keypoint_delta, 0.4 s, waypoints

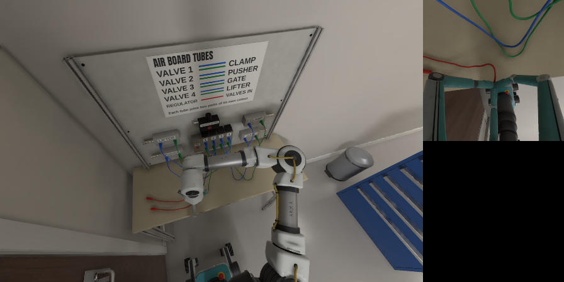R -87 813 210, -6 100 2, 91 7 -40, 0, tips 0 -6 168, 4 4 168, -4 3 168. Base. Head -16 53. Camera 866, 0 80 59, 100 0 0

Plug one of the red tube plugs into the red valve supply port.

R512529502513502495513500495t500507496i493495496m506496496 B500500500 E500500
